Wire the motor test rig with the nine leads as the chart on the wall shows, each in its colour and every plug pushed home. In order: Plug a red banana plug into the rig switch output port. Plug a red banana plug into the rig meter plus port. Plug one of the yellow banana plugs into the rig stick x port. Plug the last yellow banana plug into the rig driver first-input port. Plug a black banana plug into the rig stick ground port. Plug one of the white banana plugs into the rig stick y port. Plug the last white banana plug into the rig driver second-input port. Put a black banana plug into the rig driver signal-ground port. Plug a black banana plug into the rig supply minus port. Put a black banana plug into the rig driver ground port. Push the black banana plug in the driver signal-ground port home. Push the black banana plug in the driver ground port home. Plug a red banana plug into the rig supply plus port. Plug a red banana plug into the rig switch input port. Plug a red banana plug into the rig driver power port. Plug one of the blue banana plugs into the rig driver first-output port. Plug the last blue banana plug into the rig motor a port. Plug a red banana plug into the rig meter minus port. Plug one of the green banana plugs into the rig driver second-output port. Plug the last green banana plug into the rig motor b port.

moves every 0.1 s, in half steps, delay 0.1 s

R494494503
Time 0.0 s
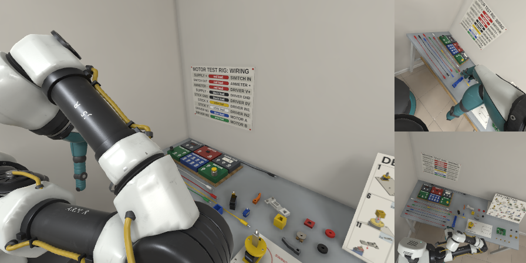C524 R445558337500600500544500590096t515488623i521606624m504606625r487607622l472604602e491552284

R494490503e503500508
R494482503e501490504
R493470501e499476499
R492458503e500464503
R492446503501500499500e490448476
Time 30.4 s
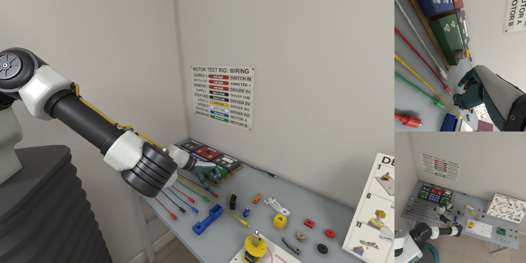C524 R508636406544577453573500568011t515528624i515566625m507544575r490540566l478540559e468560338

R490536503479498481500t500504500i500495500
R493530503490498490500i501495500
R498518501t500504500i501495500
R498514501t500504500i501495500
Rt500504500i501495500
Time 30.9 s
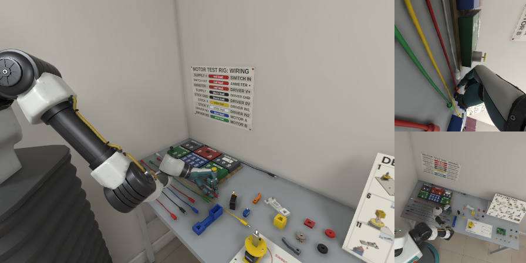C524 R507642407553565445572500569002t515534624i516558626m507544575r490540566l478540559e452577345

Rt500501500i500498500
R497506497t501505499i501494498m500500499r500500499
R497504497t502508497i502490496m500500497r500500497l501500497
R497502497t501508497
Rt501508498i502489497m500500497r500500497
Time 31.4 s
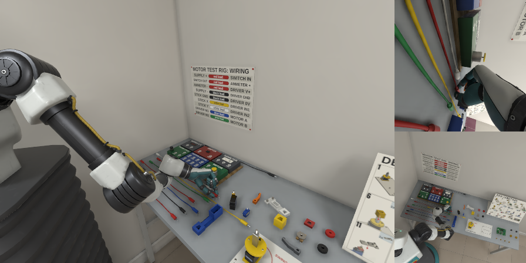C524 R507642407553565446572499569000t515536624i516558626m507544573r490540564l479540558e452577344

Ri502489497m500500497r500500497l501500498
Rm500500497l501500498
Rm500500497r500500497l500500498
R497492497500502500500
R497466500498502494500m500500497r500501497l500500498
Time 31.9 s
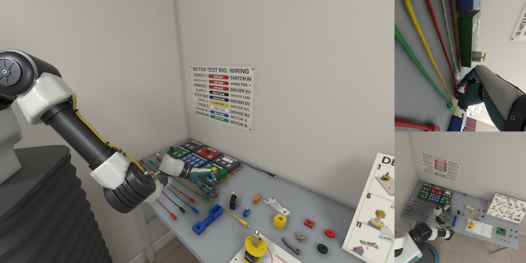C524 R507642407553565446572499569000t515536624i516558626m507544568r490540560l479540554e452576344

R497432500499500486500t501507498i502490497m500500497l500501498
R491400502501498476500t501505499i501494498m500500497
R484384500505498468500t500504499m500500499r499502500l500501500
R475378504507498464500t500506498m500500501r499501501l500500501
R468382505508498465500t501507498i501493498
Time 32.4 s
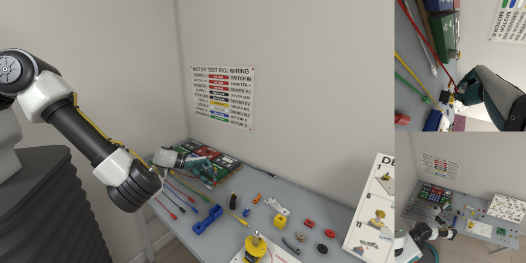C524 R505620407565555447570483569001t515534625i517556626m507544565r490542558l478541553e457571339

R458384508509496467500t501508497
R451386509511496468500t501509497i501491497m500500499r500501499l501500499
R446386510512496470500t501509497i501490496m500501498
R445386511514496473500r500501498l500501498
R445388511516494475500i501491497m500501498r500501498
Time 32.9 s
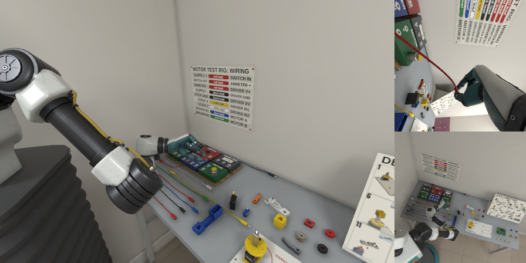C524 R496595409578543454561462569000t515535624i516556626m507545565r490542558l479541552e458570337

R443388510517494476500
R445390508517494476500
R445388511520492477500
R445388511521492478500
R448388509521492481500
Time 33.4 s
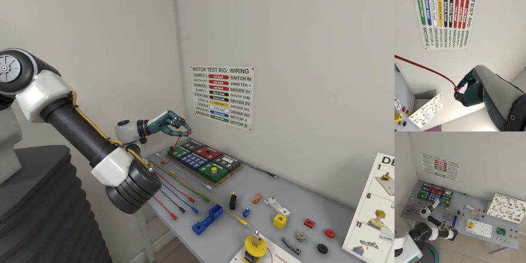C524 R484568411588533465548441565001t515535624i516556626m507545563r490543556l478542551e457571338

R453386509521494481500
R462384507521494478500
R471380508522496477500
R478394505522498480500
R485428504522498490500t501507498i501494498
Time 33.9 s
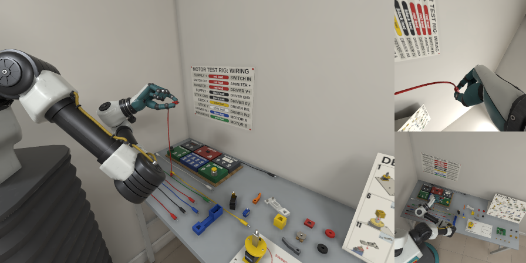C524 R475540413594523475533423555001t515535624i516556626m507545563r490543556l478542551e458572347

R490478503521498501500i501493498m500499501r500500501l501500501
R492534506523496515500t502505499i501495499
R492572509523496525500m500499503r500499502l501499502
R488584514522494531500t501505499i501495498r500499502
R482578522524492532500m500500503r500499502l500499502
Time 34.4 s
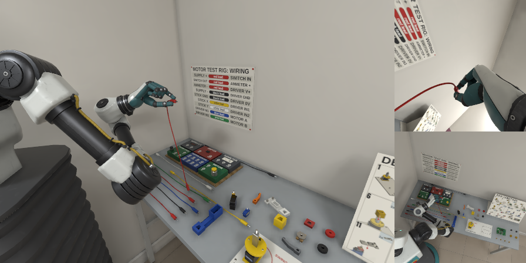C524 R473543414592535482539417540001t516534625i516556626m507544565r490542558l479541553e454576350

R475572530524490532500
R475558530521490529500
R482532519
R493508508505496506500
hold
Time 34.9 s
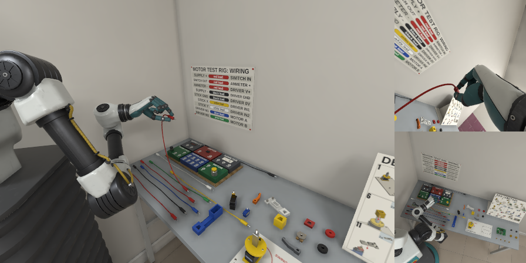C524 R469558420583556495554422531001t515534625i516556626m507544568r490541560l478540554e438585348

hold
hold
hold
R494498502
R494498499
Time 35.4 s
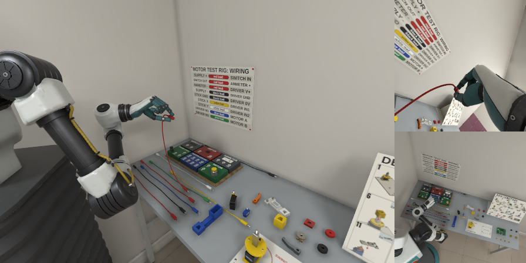C524 R469558420583556496554422531001t515534625i516556626m507544568r490541560l478540554e438585348

hold
hold
hold
R494500505501500502500
R482518519509496511500
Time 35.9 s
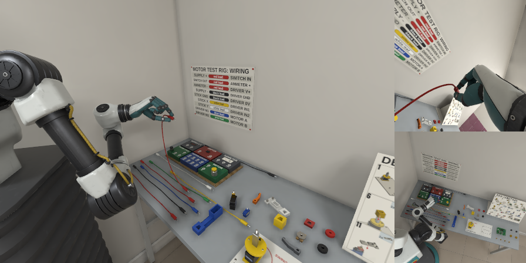C524 R469558420583556496554422531001t515534625i516556626m507544568r490541560l478540554e438585347

R472538535519492523500
R464552547524488530500
R463556553525488531500
R470562558526490533500
R482566563528490531500r500500501
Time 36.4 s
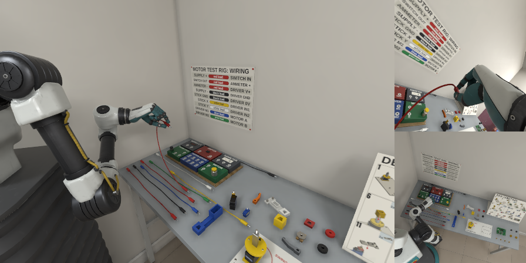C524 R462569430570571511567430523001t515534625i516556626m507544568r490541560l478540554e425590349

R511568568527492527500t501507498
R539566571526494526500i500494498
R570558567526498523500t502508498i501493498m500500499r500500499
R585548565526500523500t501509498m500500498r500501498l501500499
R593542558525500521500t501510497i501492497m500500497l500501498
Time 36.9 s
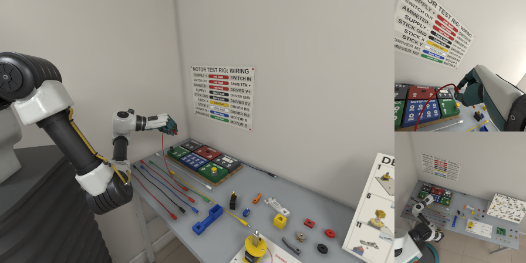C524 R472587449551580533582444510000t515535625i516556626m507544567r490542559l478540554e438585354

R595540557526500523500i501491497r500501498
R596540556526502526500m500501498r500501498l500501498
R596540556527502530500m500501498r500501498
R592540554525500534500
R584544548525500534500
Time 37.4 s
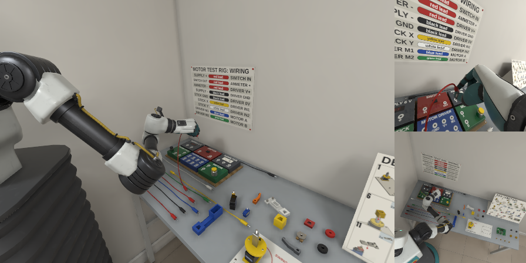C524 R493597462535580549592460500000t515536624i516556626m507545564r490543557l478542551e456575358

R571552540523498535500
R555562530520498535500
R538572521519498536500
R524578514518498535500
R509576505511498527500
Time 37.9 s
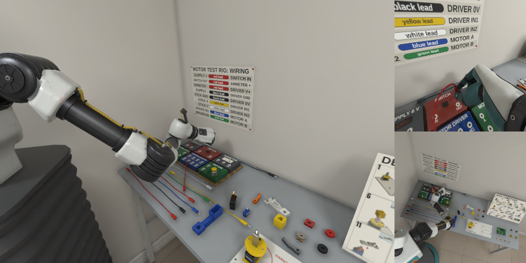C524 R507613471510577563599490496000t515536624i516557626m507545563r490543557l478542551e463569362

R500564500504498515500
R495538497499498506500
Rt501507498i501492498
R497498500500500500500t501505499i501494499m500499501r500499500
Rt501504499i501495498m500499503r500499502l501499502
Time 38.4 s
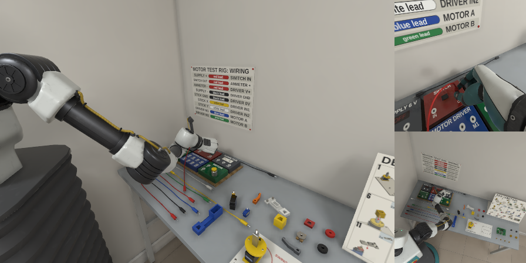C524 R508624471502575566600500497001t515535624i516557626m507545563r490543557l478542551e459572364

R497498500r500499503
Rm499499503l500499502
hold
hold
hold
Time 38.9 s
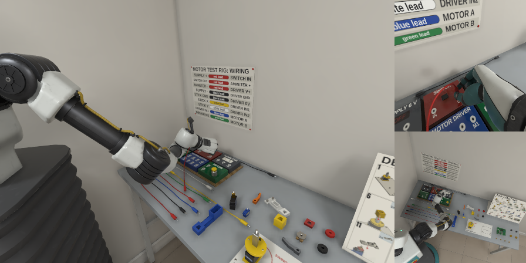C524 R508624471502575566600500496000t515535625i516557625m506544567r490542559l478540554e459572364

hold
R499496498
hold
R500496500
R500496500
hold
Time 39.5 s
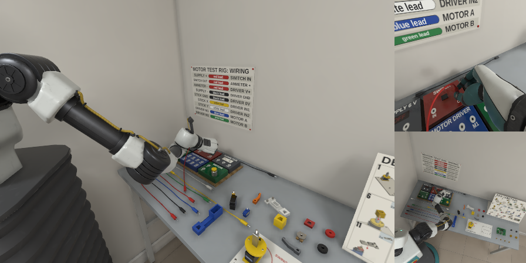C524 R508624471502575566600500496000t515535625i516557625m506544567r490542559l478540554e459572364

hold
R500506500
R502514499502500499500t501507498i501494499l501500501
R502518499
R499516498i501493498l501500500
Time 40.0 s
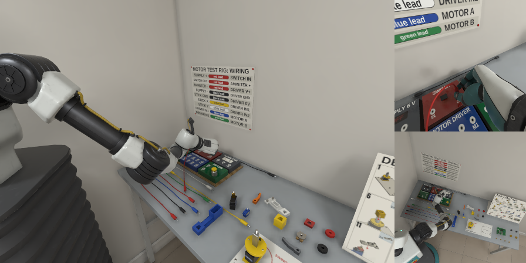C524 R508625471502575566600500496000t515535625i516557626m506544567r490542560l478540554e458572365

R497512500m500501499
R497510500
R498508501
R497506500
R497504500
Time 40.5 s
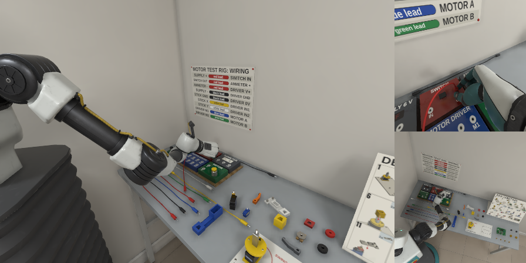C524 R509629471503575566600500496000t516535625i516556626m506545566r490542560l479540554e456574366

hold
Rt500508498i501493498r500500499l500501499
Rt500509497i501491497m500500498r500500498
Rt500511496i502490496r499501497l500501498
R499502498t501518494i503483493r499500499
